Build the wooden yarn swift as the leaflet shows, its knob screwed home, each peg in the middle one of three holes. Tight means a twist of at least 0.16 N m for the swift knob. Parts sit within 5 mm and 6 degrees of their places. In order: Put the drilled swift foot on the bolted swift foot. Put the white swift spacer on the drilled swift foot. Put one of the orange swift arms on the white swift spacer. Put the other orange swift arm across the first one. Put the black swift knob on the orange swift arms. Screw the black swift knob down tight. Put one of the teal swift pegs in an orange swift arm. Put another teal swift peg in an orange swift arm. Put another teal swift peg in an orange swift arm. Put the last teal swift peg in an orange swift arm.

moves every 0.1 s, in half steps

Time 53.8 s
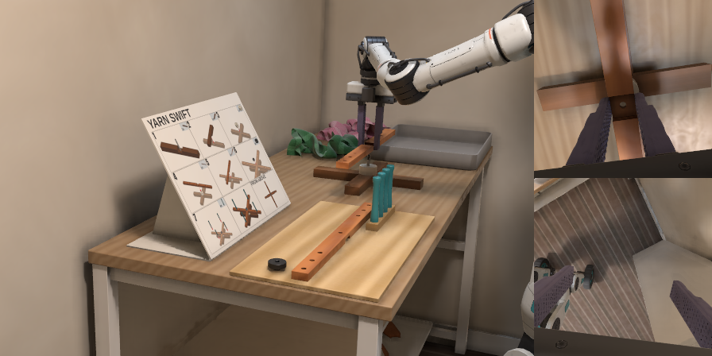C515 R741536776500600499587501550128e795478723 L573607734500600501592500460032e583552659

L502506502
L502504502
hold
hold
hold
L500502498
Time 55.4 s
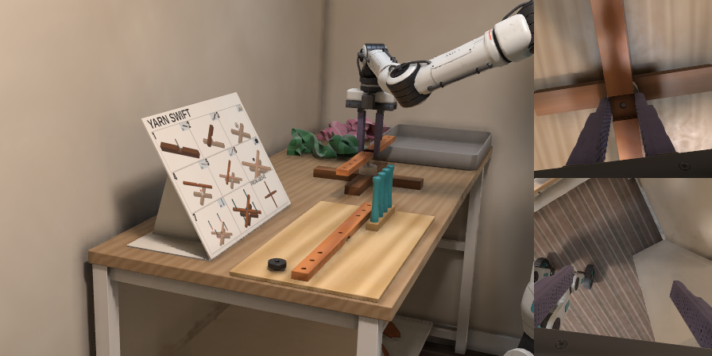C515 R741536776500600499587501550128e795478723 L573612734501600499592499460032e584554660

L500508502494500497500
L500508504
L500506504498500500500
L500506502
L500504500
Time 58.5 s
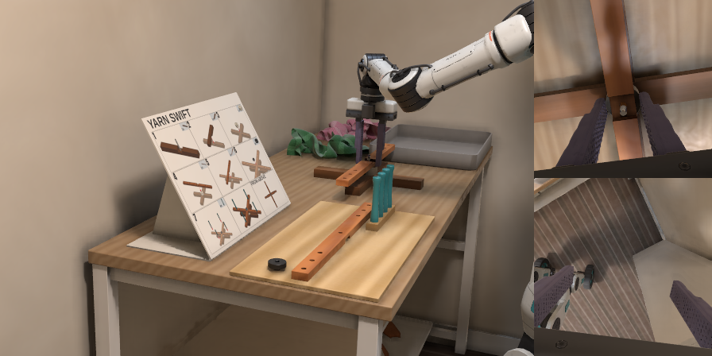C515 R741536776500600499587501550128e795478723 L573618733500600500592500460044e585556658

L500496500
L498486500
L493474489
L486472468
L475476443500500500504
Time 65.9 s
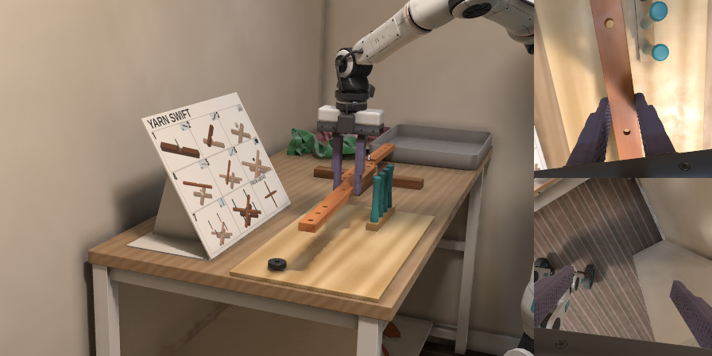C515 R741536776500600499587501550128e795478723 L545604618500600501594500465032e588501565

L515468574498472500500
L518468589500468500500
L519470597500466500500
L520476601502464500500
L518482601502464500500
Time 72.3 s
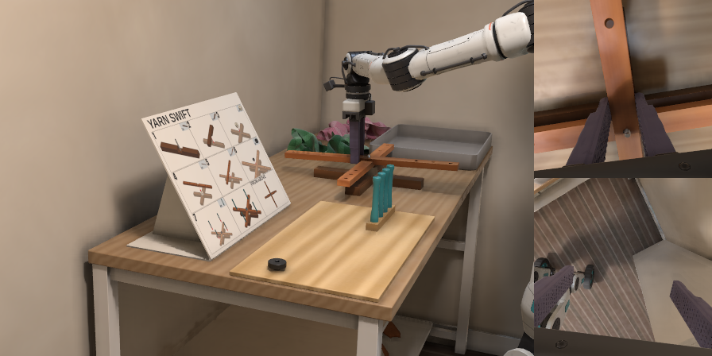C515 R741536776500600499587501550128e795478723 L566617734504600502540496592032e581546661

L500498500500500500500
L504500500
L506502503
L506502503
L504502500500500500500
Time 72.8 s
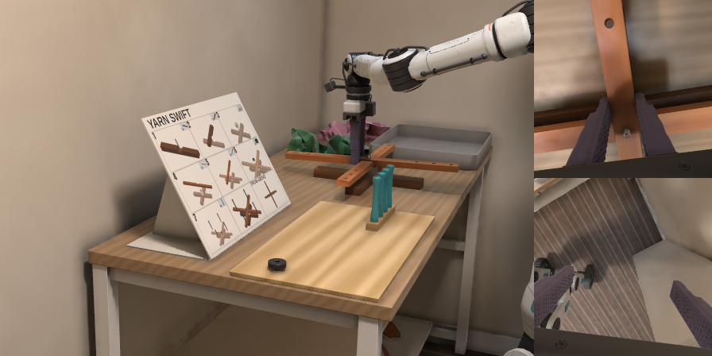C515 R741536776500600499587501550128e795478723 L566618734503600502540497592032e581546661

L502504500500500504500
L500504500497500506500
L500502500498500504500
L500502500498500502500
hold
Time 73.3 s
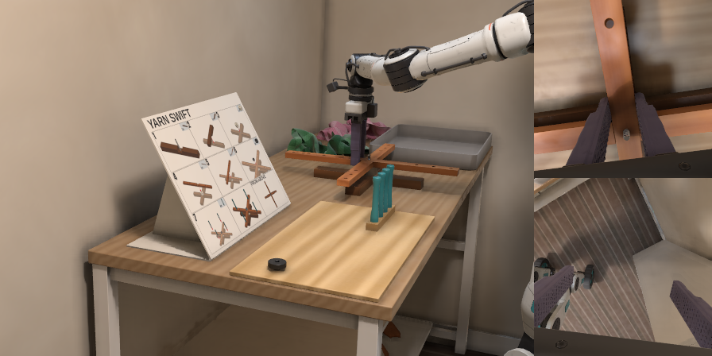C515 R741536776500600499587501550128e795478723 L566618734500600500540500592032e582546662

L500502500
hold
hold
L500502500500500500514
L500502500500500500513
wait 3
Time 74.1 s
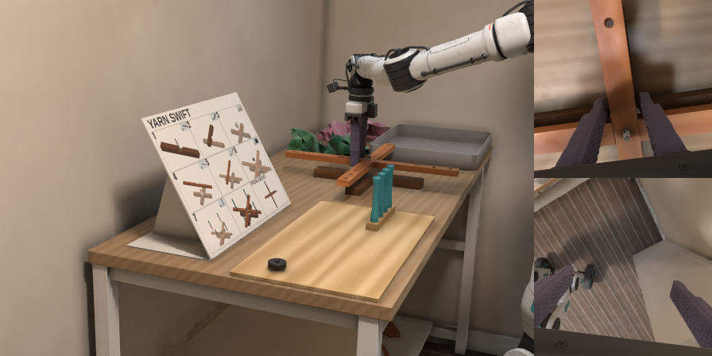C515 R741536776500600499587501550128e795478723 L566619734500600500540500592045e582546662

hold
L500492500
L498470500
L495454493
L493452477
L487462454
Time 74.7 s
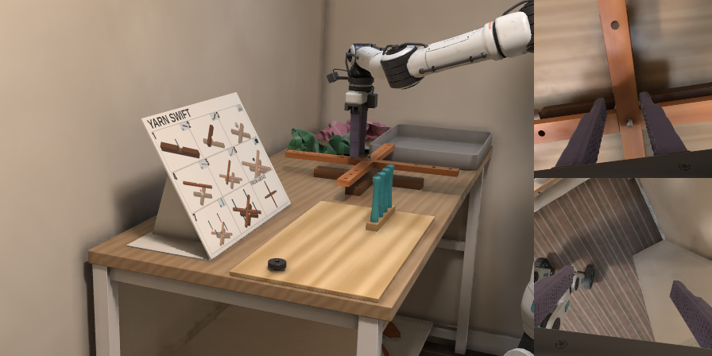C515 R741536776500600499587501550128e795478723 L565610732499600501540500592045e579544659

L478474429500502500500
L470484410
L470494400500504500500
L468500398498504498504
L466504397498504498500e475488404
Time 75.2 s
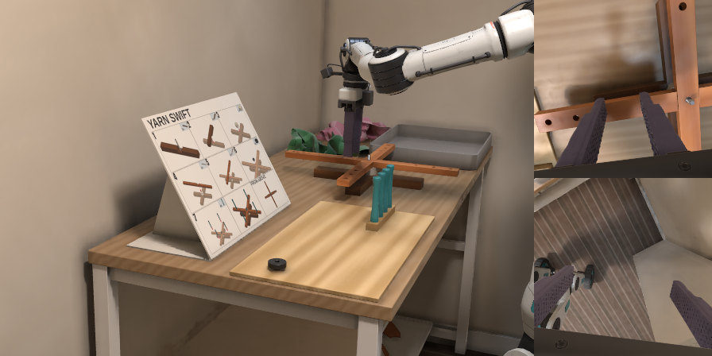C515 R741536776500600499587501550128e795478723 L558606711499600501542499591045e569544635

L466508397e479478401
L466510395498502500500
L464510395498504500500
L464510395
L464508395500502498500
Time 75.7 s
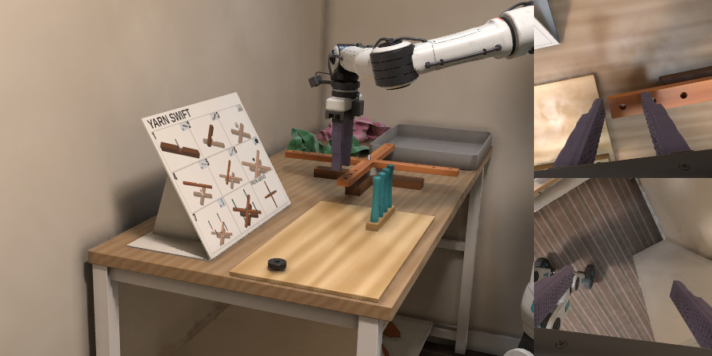C515 R741536776500600499587501550128e795478723 L549609682499600501545500589049e566537607

L464504395500502498500
L466504395500504500500
L466508397
L466510399498502500500
L464508397498504498500
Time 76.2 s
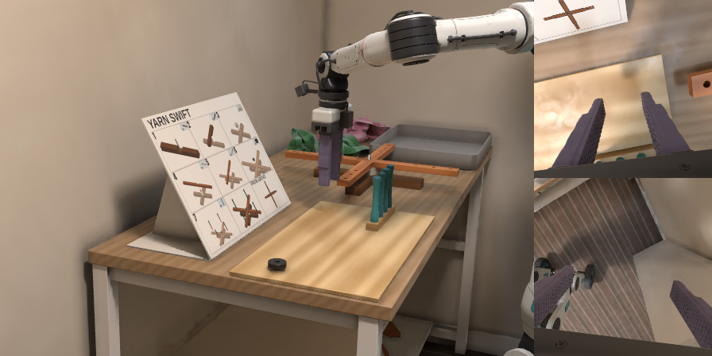C515 R741536776500600499587501550128e795478723 L538611651499600501547500588049e570523586

L464506397
L466506397500502500500
L468508400500502502504
L468508398500504500500
L466510397
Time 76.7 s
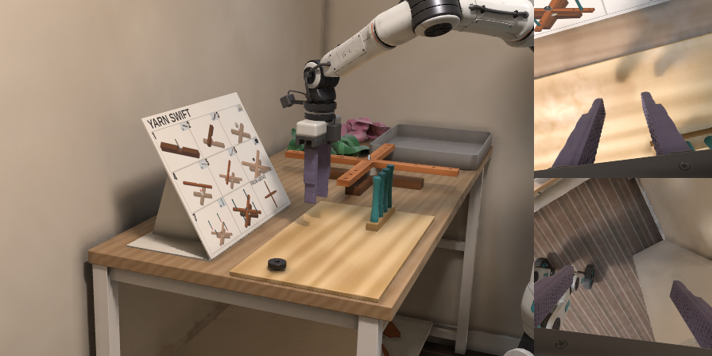C515 R741536776500600499587501550128e795478723 L529613623500600501550499586049e576509577

L466510395498502500500
L468510394498504502500
L468508396
L468506400500502500500
L468506400500504500500
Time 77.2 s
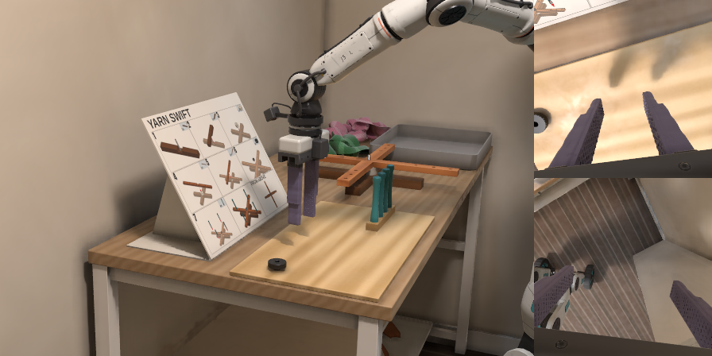C515 R741536776500600499587501550128e795478723 L520615594500600501552499585053e578505574

L468508398500504500503
L468510396498504500500
L469512402
L472514414
L477516435500502502496
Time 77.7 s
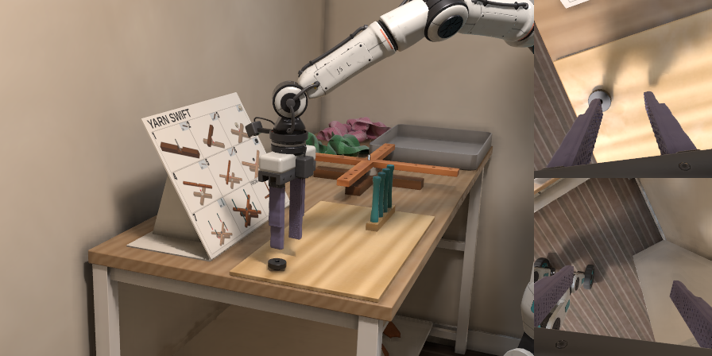C515 R741536776500600499587501550128e795478723 L511618568500600501554499584056e576512575

L485518458
L492516479
L497508492498500500506
L498502498498500500514
L500500500
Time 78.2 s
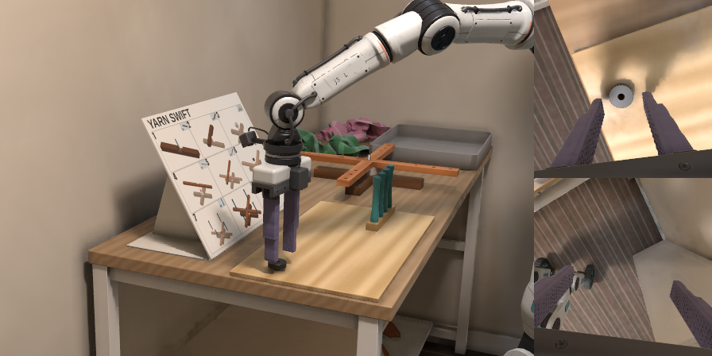C515 R741536776500600499587501550128e795478723 L509621562500600501555499583052e574517578

hold
hold
L500500500500500500486
hold
hold
L494514501
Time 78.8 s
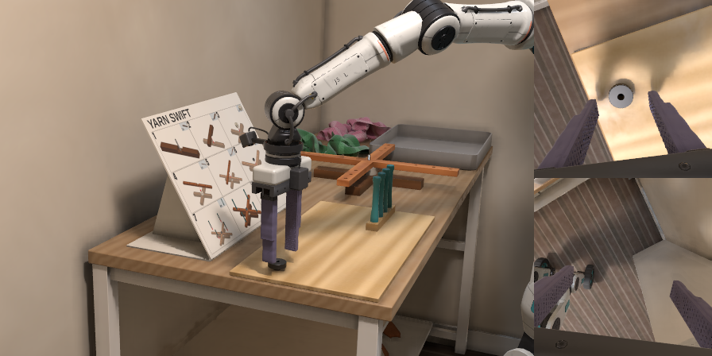C515 R741536776500600499587501550128e795478723 L509621562500600501555500583060e574517578

L490528503
L494532503
L496524500
L498512498
hold
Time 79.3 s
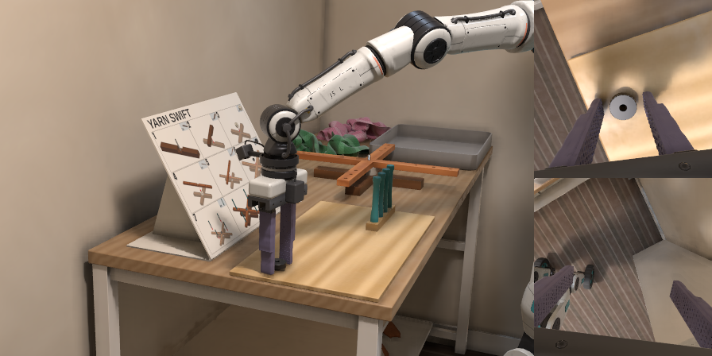C515 R741536776500600499587501550128e795478723 L508627562500600501555499583052e572524582

hold
L500500500500502500470
hold
L500500500500500500500
hold
hold
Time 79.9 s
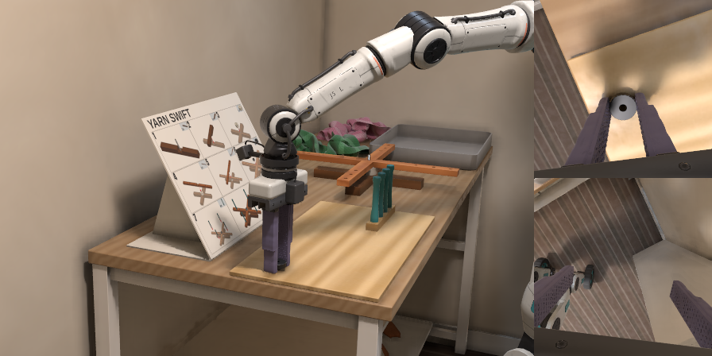C515 R741536776500600499587501550128e795478723 L508627562500600501556499583033e572524582

hold
L500498500
L498482500
L498464500
L498452500
L500450500
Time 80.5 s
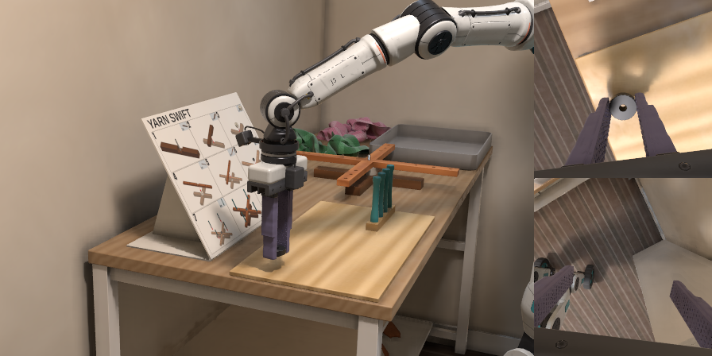C515 R741536776500600499587501550128e795478723 L507619562499600501556500583033e573519579

L500468500
hold
hold
hold
L509500523500494500500
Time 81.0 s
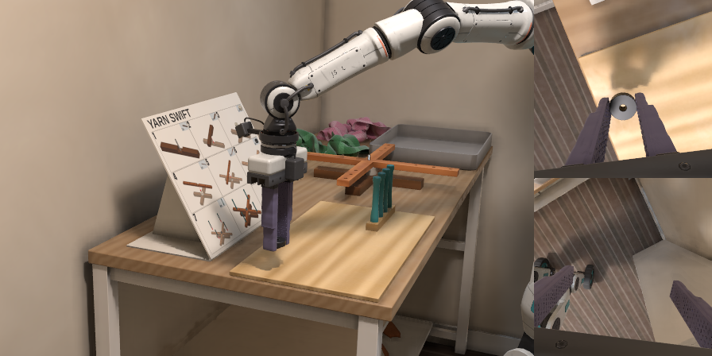C515 R741536776500600499587501550128e795478723 L507617562500600501556499583033e574516578

L518498550500486500500
L530494574500480500500
L538492589500476500500e521464476
L541492599502472500500
L542492604502470498500
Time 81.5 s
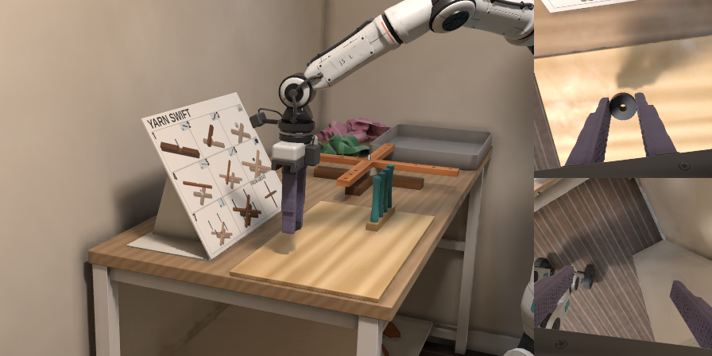C515 R741536776500600499587501550128e795478723 L515615582499600500538500592033e579507573

L540494601502470498500
L538494601502470498500
L538494601500470498500
L540494601500470500500
L541494599500468500500
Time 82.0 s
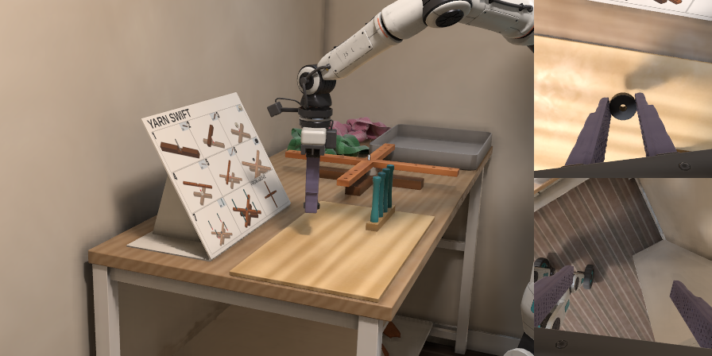C515 R741536776500600499587501550128e795478723 L528613612499600500508500600033e578505574

L541494599502468498500
L541496599502468498500
L538498601502468500500
L538494601500468500500
L539490599500468500500
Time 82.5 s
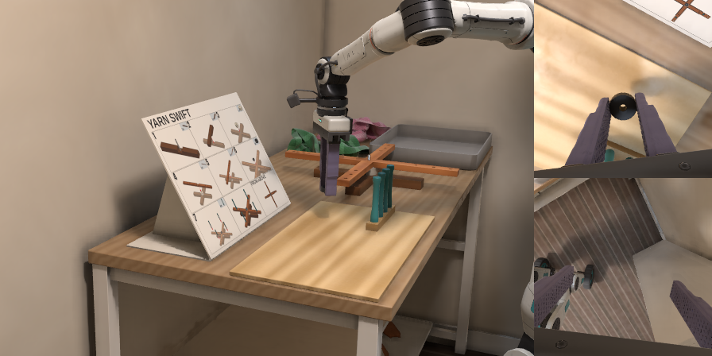C515 R741536776500600499587501550128e795478723 L539612640499600500479500598033e573514580

L538492601502468500500
L540496601502468500500
L538494601500468498500
L536492601500468500500
L536492601500468500500
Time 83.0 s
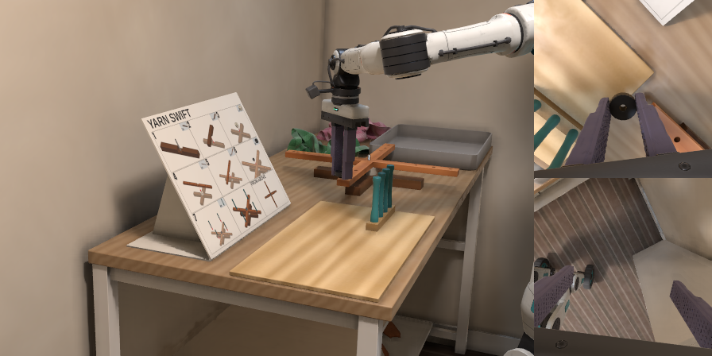C515 R741536776500600499587501550128e795478723 L550610667499600500450500587033e568531595

L538494601500468500500e490550581
L540496601502468500500e494542588
L540496601502470502500e499538591
L539494597500470502500e505534593
L537490595500470500500e511526594
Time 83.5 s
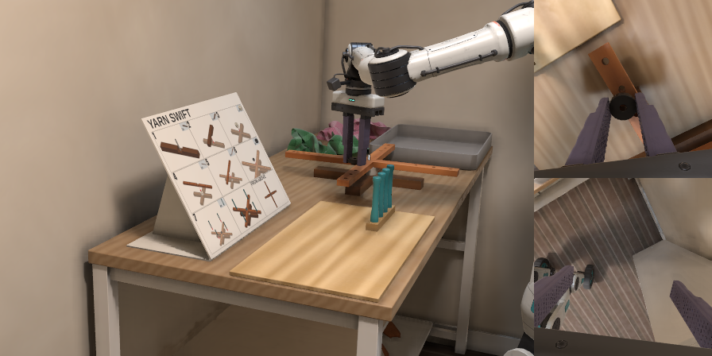C515 R741536776500600499587501550128e795478723 L562608695499600499427500568033e567543620

L537490597502472500500e515520594
L539492597502472500500e521514595
L541494599502472500500
L539496599502474502500
L534500589502476502500
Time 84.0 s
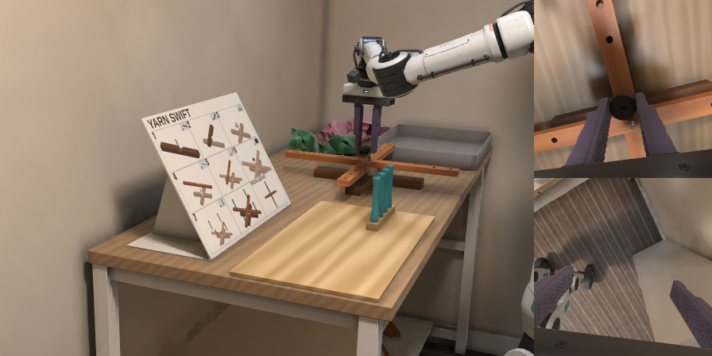C515 R741536776500600499587501550128e795478723 L573606722499600499412500547033e574547647

L526504572502482500500
L515508544502488500500
L506510519
L501510506502498500500
L502506502
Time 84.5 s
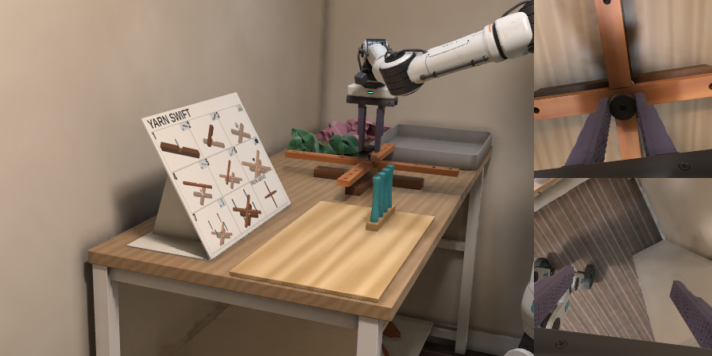C515 R741536776500600499587501550128e795478723 L576608731499600500408499540033e579547657

L502502502
L502502500
L502502500498500500500
hold
hold
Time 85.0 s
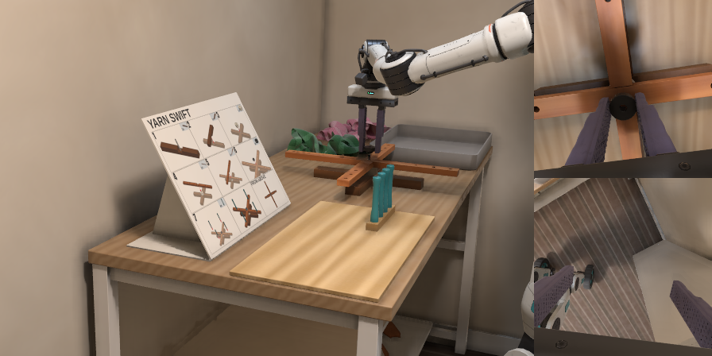C515 R741536776500600499587501550128e795478723 L576609731499600499408500540033e579547658

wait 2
L498502500
L498506500
L500506500
L500504500
L500504500
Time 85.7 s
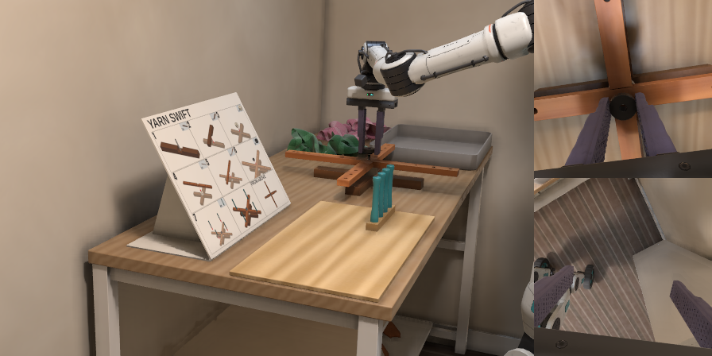C515 R741536776500600499587501550128e795478723 L576610731499600499408500540033e580548657

L500504500
L500504500
L500504500
L500504500
L500506500
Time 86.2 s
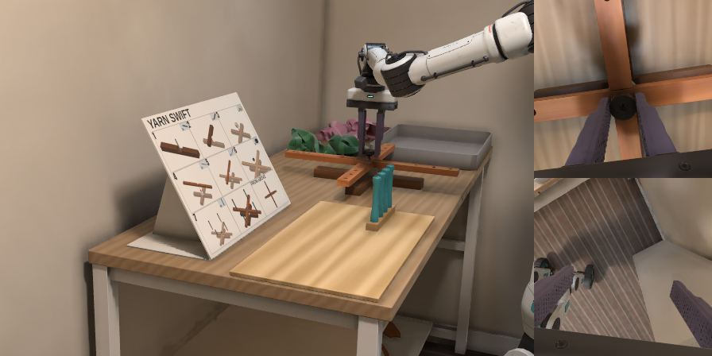C515 R741536776500600499587501550128e795478723 L576611731499600499408500540033e580548657

L500508500
L500508500
L500506500
L500504500500506500500
L500504500500538500500
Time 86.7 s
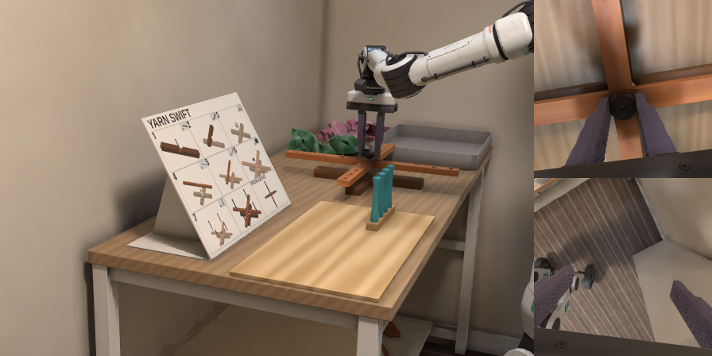C515 R741536776500600499587501550128e795478723 L576613731499600499410499544033e580549657

L500504500500574500500
L500504500500590500500
L500504500500592500500
L500504500500592500500
L500504500500594500500
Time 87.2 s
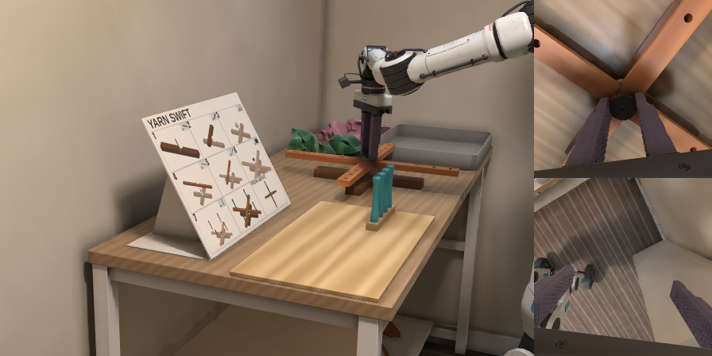C515 R741536776500600499587501550128e795478723 L574613730499600501473499596033e579547657

L500504500498594500500
L500504500498592500500
L500504500500592500500
L500504500500594500500
L500504500500594500500
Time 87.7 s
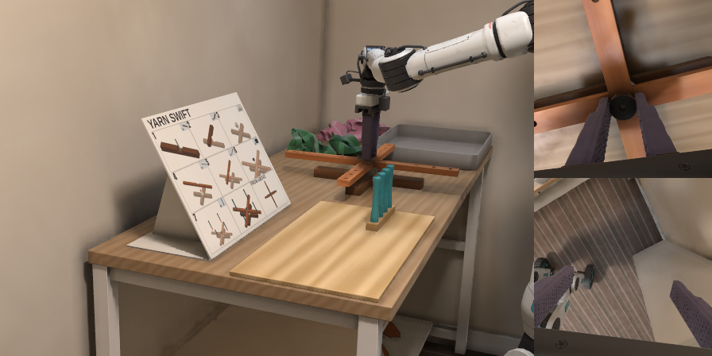C515 R741536776500600499587501550128e795478723 L573613731500600501556499583033e578545657

L500504500500592500500
L500504500500592502500
L500504500500594502500
L500504500500594500500
L500504500500592500500
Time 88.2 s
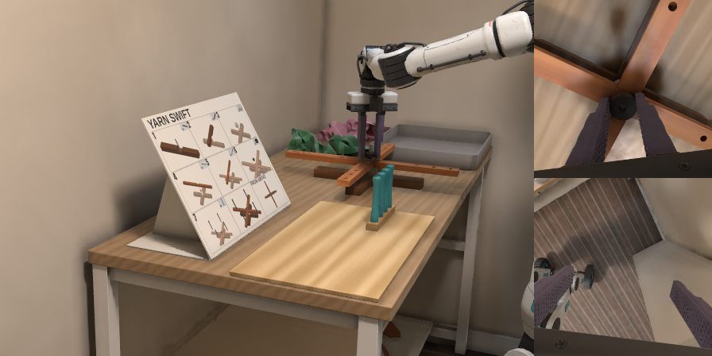C515 R741536776500600499587501550128e795478723 L573613732501600501598499519033e578544657

L500504500500592502500
L500504500500594502500
L498504500500594502500
L498504500500594502500
L498504500500592500500
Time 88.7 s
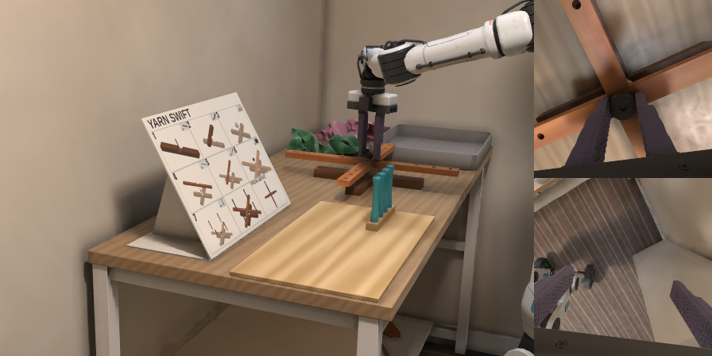C515 R741536776500600499587501550128e795478723 L574613734501600500572499430033e577542657

L498504500500592500500
L498504500502594502500
L498504500502594502500
L498504500500592500500
L498504500502592500500
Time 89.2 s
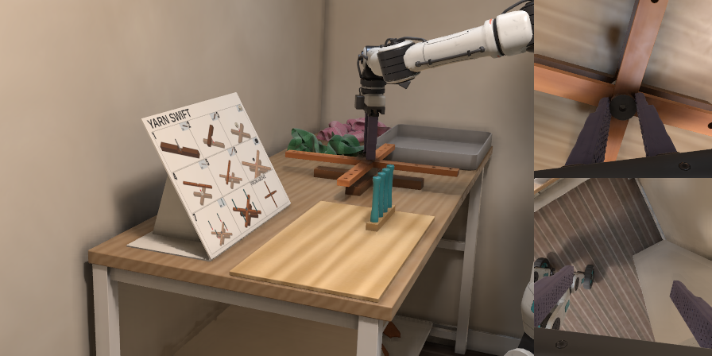C515 R741536776500600499587501550128e795478723 L575613734501600499493499400033e577541658

L498504500502594500500
L498504500500594500500
L498504500502592500500
L498502500502592500500
L498504500500594500500
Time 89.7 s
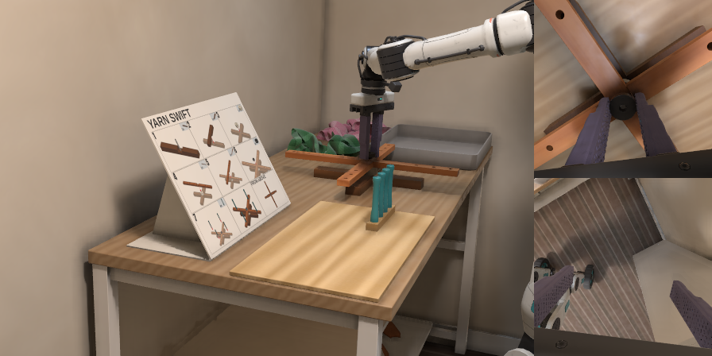C515 R741536776500600499587501550128e795478723 L576613733500600499419499441033e576540657

L500504500500590500500
L500504500500560500500
L500504500500524500500
hold
hold
L500500500
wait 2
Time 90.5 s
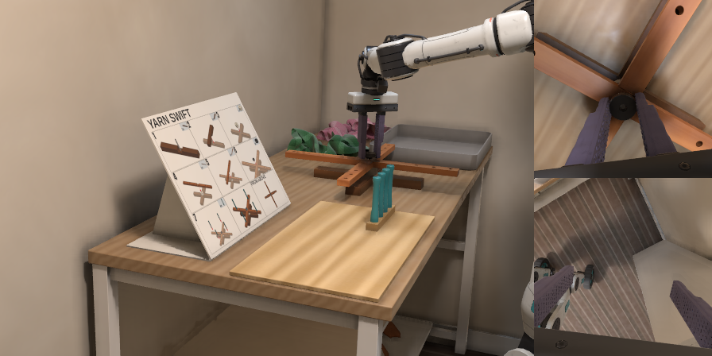C515 R741536776500600499587501550128e795478723 L577613732500600499403499474033e576539657

hold
L500502500500500500514
L500502502500492500508
L500502502500454500500
L500502500500414500500
L500500500500396500500
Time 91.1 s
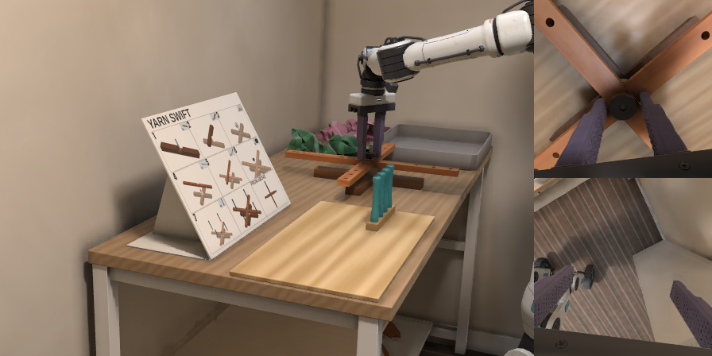C515 R741536776500600499587501550128e795478723 L576613733500600499424499435041e576540657

L500498500502394500500
L500498500500394500500
L500500498500392500500e500504500
L502502500500392500500
L500500500500392500500
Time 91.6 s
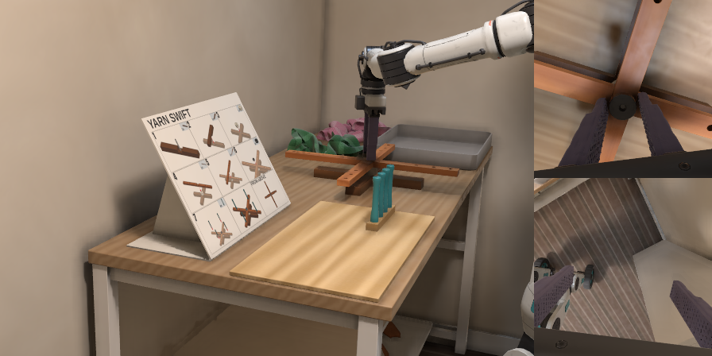C515 R741536776500600499587501550128e795478723 L575613734501600500515500401041e577543657

L500500500500394500500
L500500500500394500500
L500500500500392500500
L500500500500392500500e504506502
L500500498500392500500
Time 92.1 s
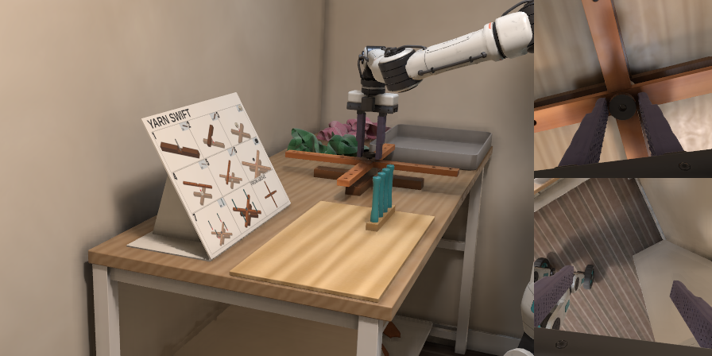C515 R741536776500600499587501550128e795478723 L573613733500600501592500461041e578545657

L498502498500392500500
L500502498500394498500
L500500500500394500500
L500500500500392500500e504506502
L500500502500392500500
